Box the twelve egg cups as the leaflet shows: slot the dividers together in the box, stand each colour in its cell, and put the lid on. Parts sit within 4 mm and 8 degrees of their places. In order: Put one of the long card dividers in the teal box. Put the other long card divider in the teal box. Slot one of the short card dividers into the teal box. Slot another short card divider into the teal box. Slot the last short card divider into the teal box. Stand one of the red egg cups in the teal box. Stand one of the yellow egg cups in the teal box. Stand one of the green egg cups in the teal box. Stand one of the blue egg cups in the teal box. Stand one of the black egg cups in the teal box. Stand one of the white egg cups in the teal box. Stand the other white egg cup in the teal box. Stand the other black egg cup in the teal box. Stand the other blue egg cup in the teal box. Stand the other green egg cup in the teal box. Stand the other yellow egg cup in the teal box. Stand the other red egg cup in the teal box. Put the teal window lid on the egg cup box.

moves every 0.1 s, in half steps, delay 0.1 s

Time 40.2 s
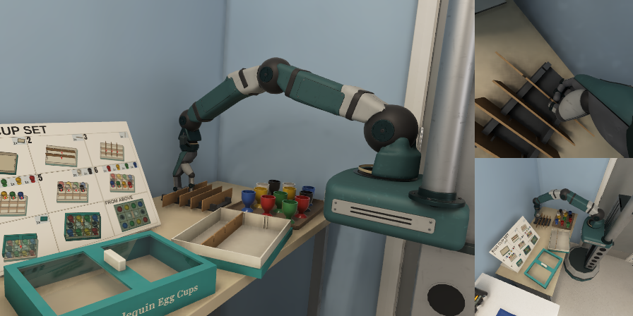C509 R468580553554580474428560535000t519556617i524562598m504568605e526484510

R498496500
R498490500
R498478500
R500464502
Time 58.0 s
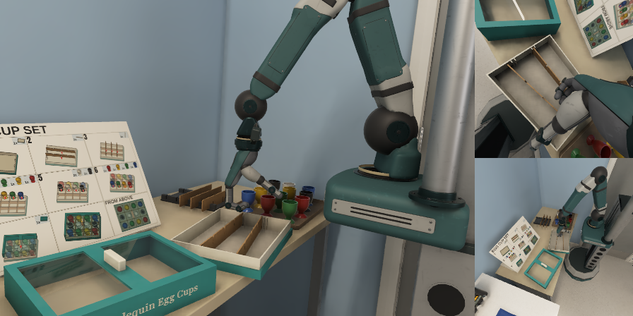C509 R517562461559580487422560517067t515487623i523568599m505571604e561432463

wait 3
Rt500511502
Rt499521502
Rt499534503
Rt500538500
Rt501531498
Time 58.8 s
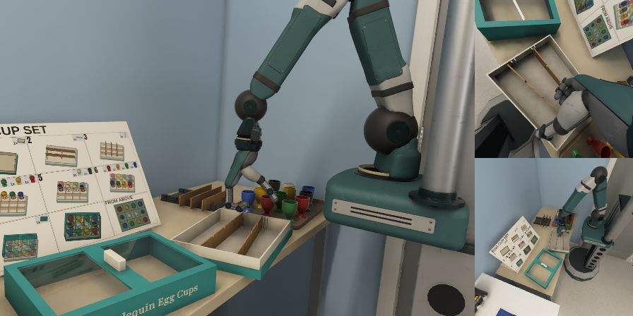C509 R517562461559580487422560517041t514513626i523568599m505571604e561432463

Rt502524497
hold
hold
hold
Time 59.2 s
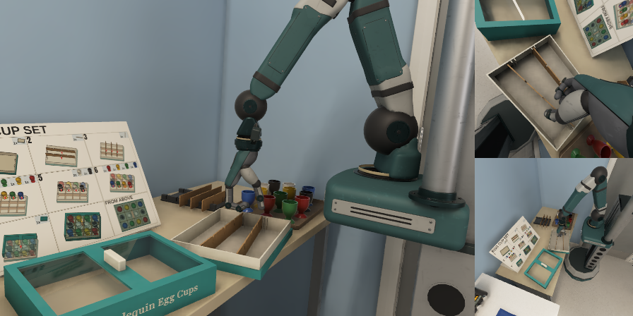C509 R517562461559580487422560517013t516542624i523568599m505571604e561432463

R502508500
R504516499
R503528497
R505536495
